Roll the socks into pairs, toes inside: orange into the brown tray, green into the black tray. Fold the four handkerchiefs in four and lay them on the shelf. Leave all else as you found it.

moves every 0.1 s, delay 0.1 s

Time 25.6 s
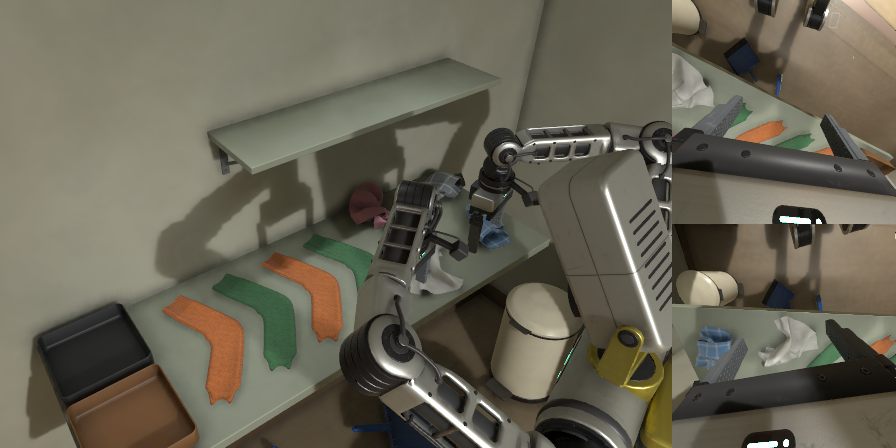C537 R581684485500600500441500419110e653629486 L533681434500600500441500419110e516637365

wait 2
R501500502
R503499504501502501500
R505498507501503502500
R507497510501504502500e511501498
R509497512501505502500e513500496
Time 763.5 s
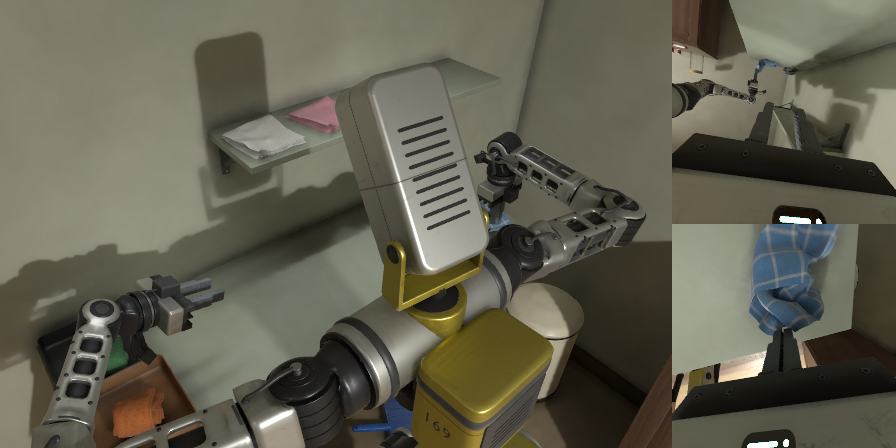C537 R599706531511599509578486561002e639661470 L446675434566531569428500569030e425657325

R472481488506499497500
R472481487505499497500
R472481487505500497500
R472481487504500497500
R472481487504500498500
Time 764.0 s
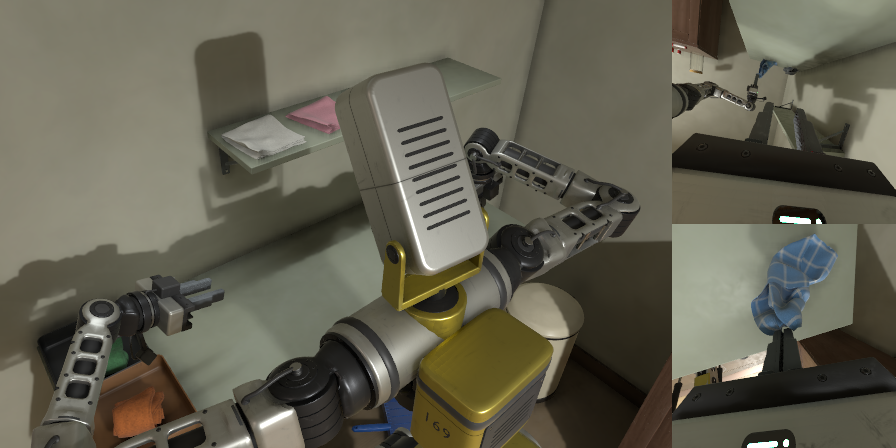C537 R584695523516596521576474560002e635656476 L446675434566531569428500569030e425657325

R472482486503500499500
R472481486502500499500
R472481486
R472482485500501500500
R472482484500504501500
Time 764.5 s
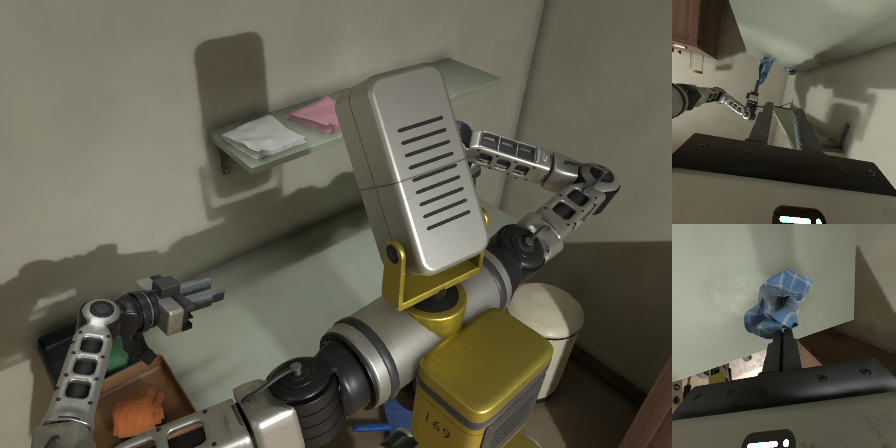C537 R568685515519595525575470558002e625649487 L446675434566531569428500569030e425657325

R471482484499507502500e477479517
R471483485499509502500e474477516
R472483484500512503500e473479514
R472483484499514503500e474479512
R473484484499515503500e475477509
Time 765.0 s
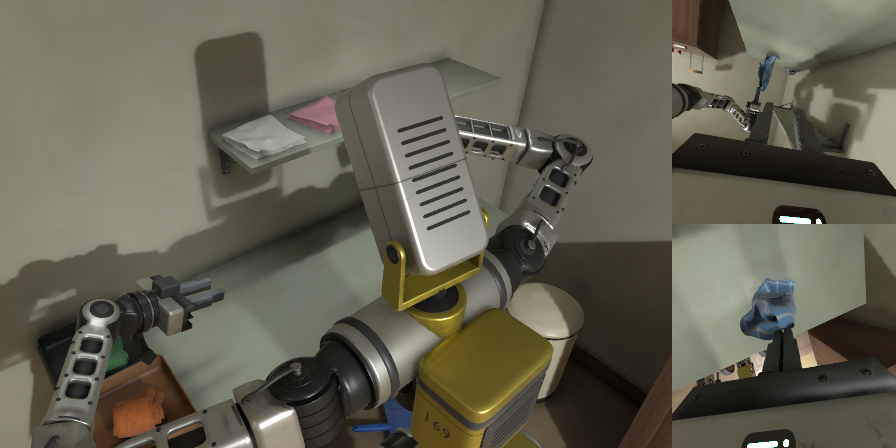C537 R552675506519596521585473545002e611637495 L446675434566531569428500569030e425657325

R473485485499516504500e476475505
R475485486500516504500e478473501
R477485487500516503500e480471498
R478486487499516503500e482473496
R479487488499516504500e482479496
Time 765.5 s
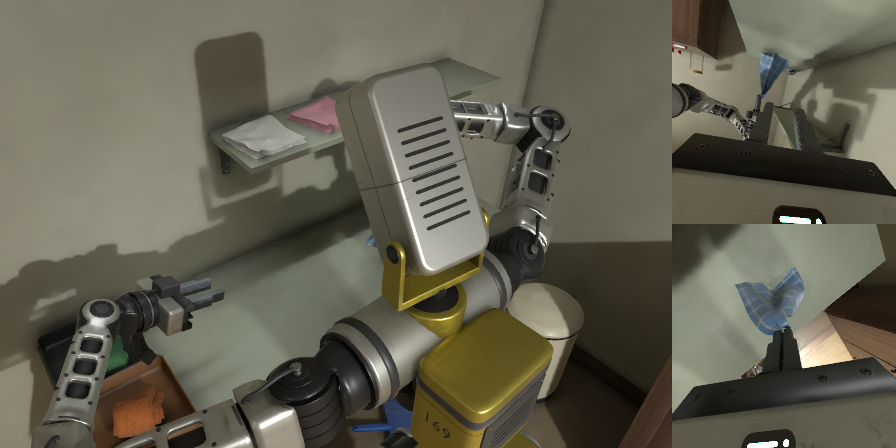C537 R538666497519597515596479517002e598622495 L446675434566531569428500569030e425657325

R480488489500516504500
R482489490500515503500
R489493494500509502500
hold
R500500500
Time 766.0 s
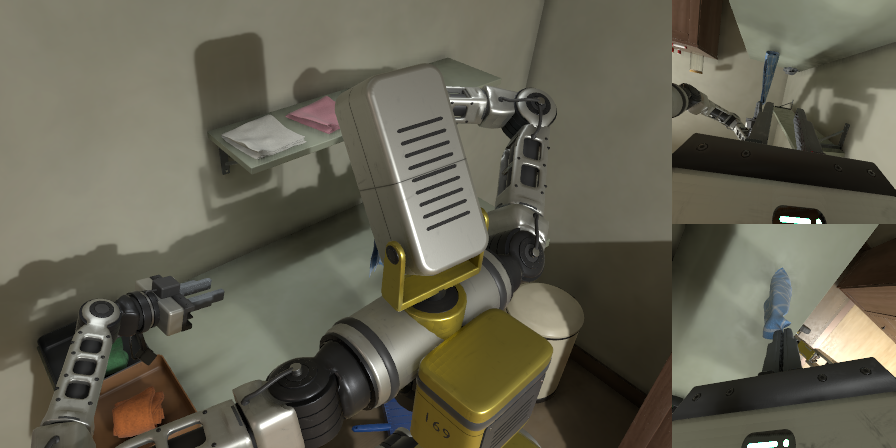C537 R530661492516598510599484493002e592617494 L446675434566531569428500569030e425657325

hold
hold
hold
R492494496500507501500
R484489491499514502500
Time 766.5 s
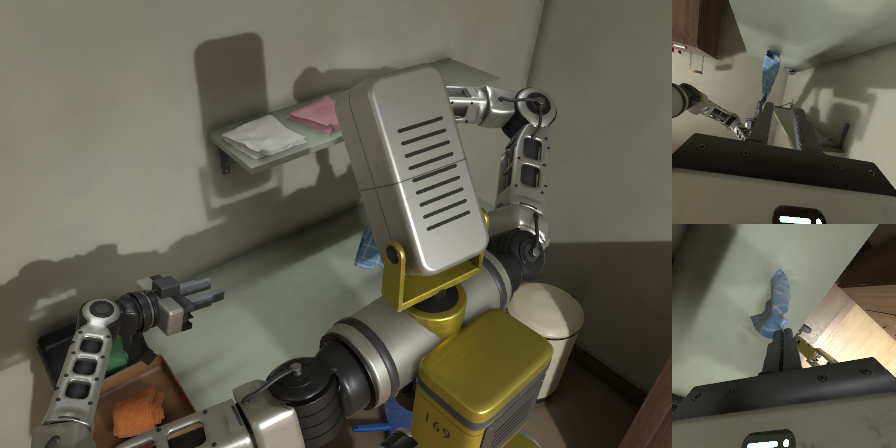C537 R530661492516598510598485492002e591616494 L446675434566531569428500569030e425657325

R481487490499516503500
R482487492500516503500
R483486492500517503500
R483486492499517503500
R483487492498516502500
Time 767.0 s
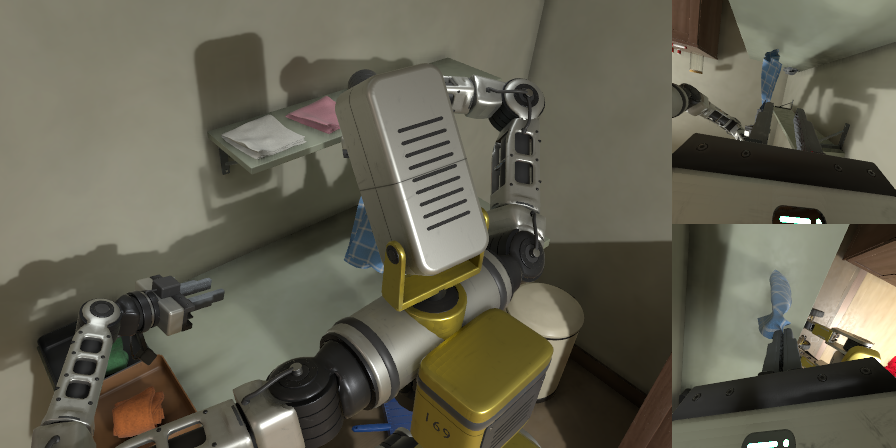C537 R519653487513599503591490459002e583610491 L446675434566531569428500569030e425657325

R483488493498516502500
R483488493498516503500
R484488493498515503500
R485488494497515502500e490490493
R485488494496516502500
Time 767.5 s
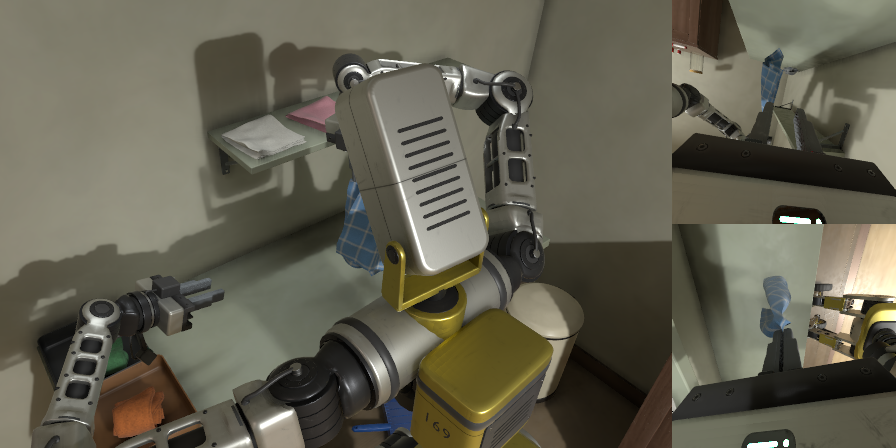C537 R510646483509600497577491436002e576605488 L446675434566531569428500569030e425657325

R485489494496516503500
R486489494496516503500
R487489495496516502500
R487490496496515502500
R488491496496515502500
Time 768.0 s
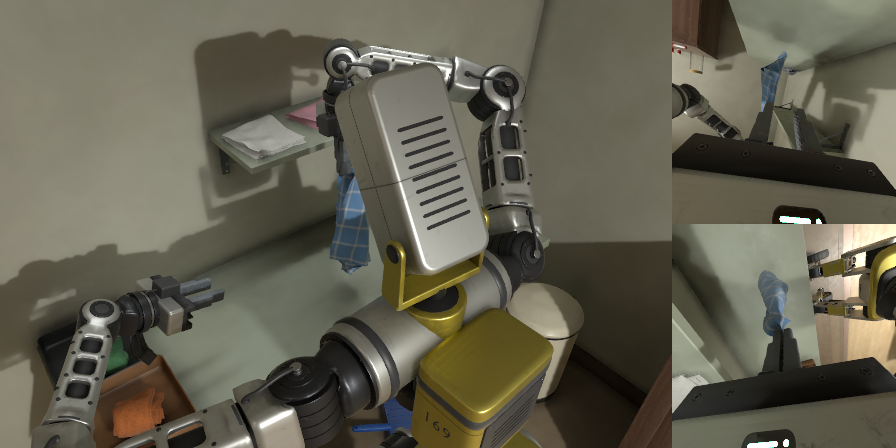C537 R503640480502599487554488417002e571602486 L446675434566531569428500569030e425657325

R489491496496516502500e496493492
R490491497495516502500e498490490
R490491498495515503500e499492493
R491491499495515503500
R492492499495515502500
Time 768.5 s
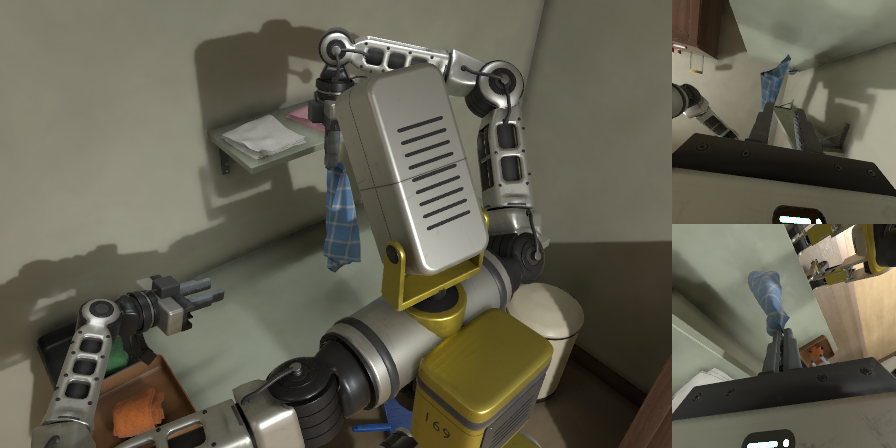C537 R496635478492597478525481405002e570598482 L446675434566531569428500569030e425657325

R494493500495515502500
R494493500495515502500e503494493
R496495501496512501500e503489488
R497496500498509501500e503489487
R499498501499505501500e502494492
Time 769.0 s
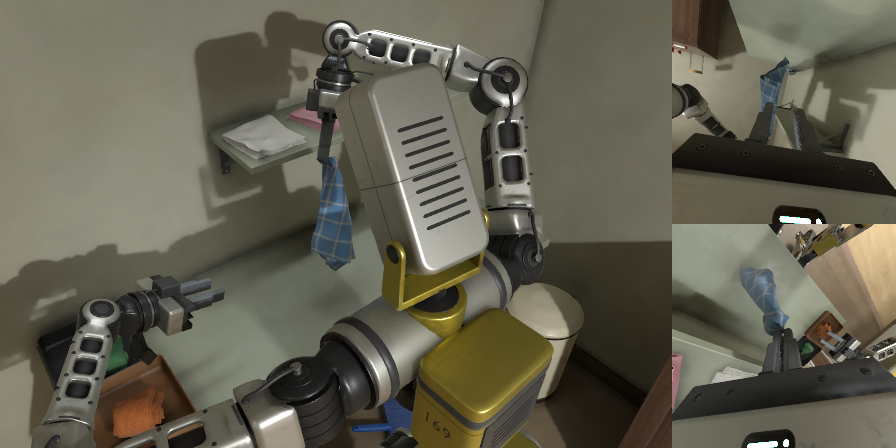C537 R494632478484595474503474404002e572595478 L446675434566531569428500569030e425657325

hold
R500500500
hold
hold
hold
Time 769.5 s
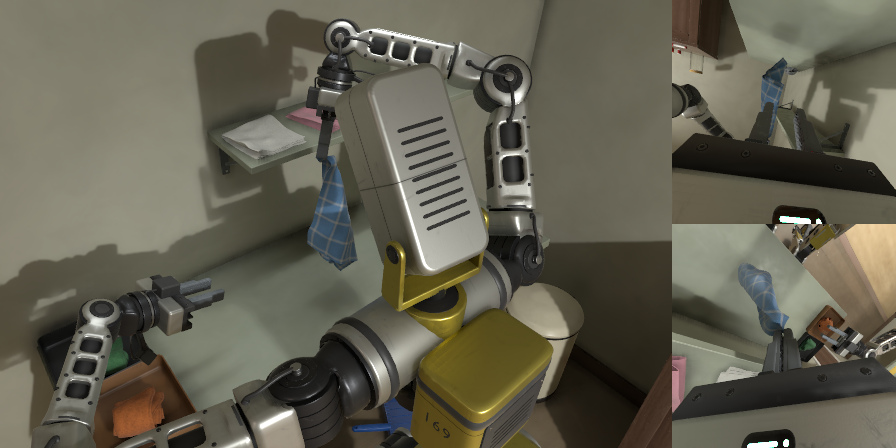C537 R493631478482595474500473404002e572594477 L446675434566531569428500569030e425657325

hold
hold
hold
hold
hold
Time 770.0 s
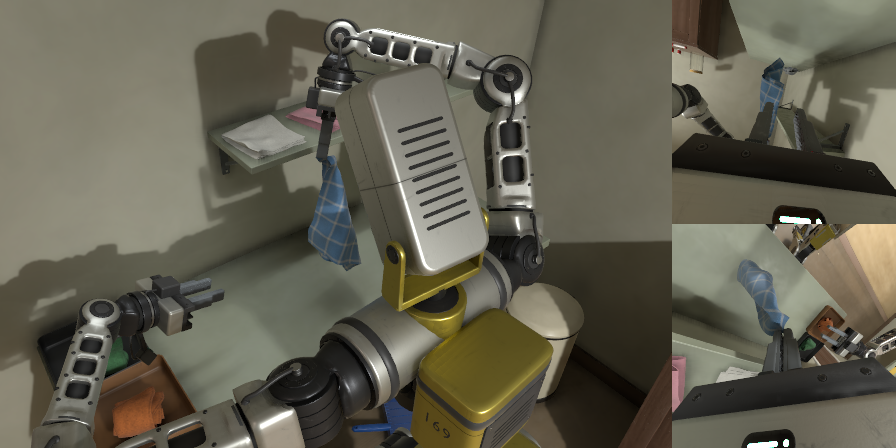C537 R493631478482595474501473404002e572594477 L446675434566531569428500569030e425657325

hold
hold
hold
hold
hold
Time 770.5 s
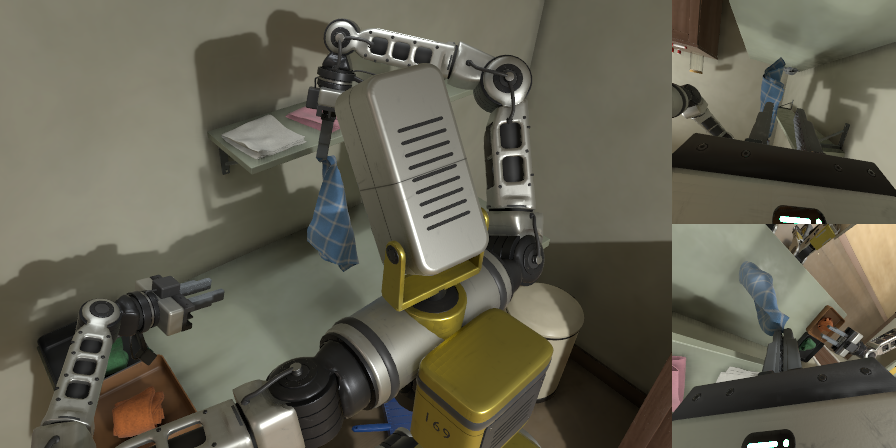C537 R493631478482595474501473404002e572594477 L446675434566531569428500569030e425657325

hold
hold
hold
hold
hold
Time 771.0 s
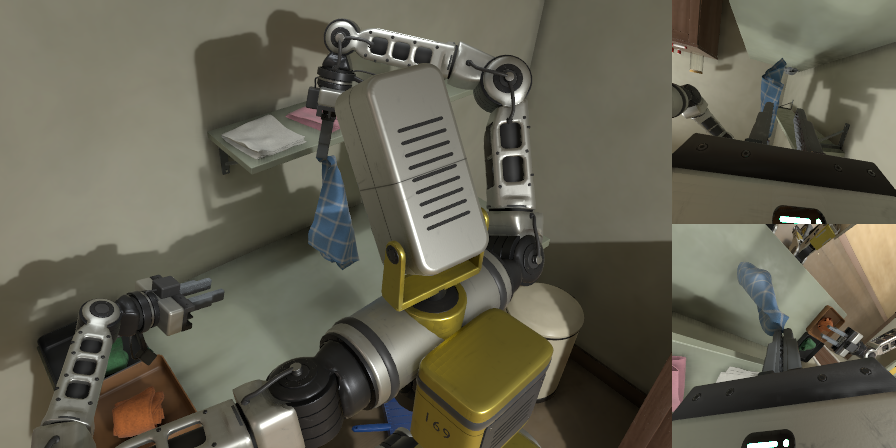C537 R493631478482595474501473404002e572594477 L446675434566531569428500569030e425657325

hold
hold
hold
hold
hold
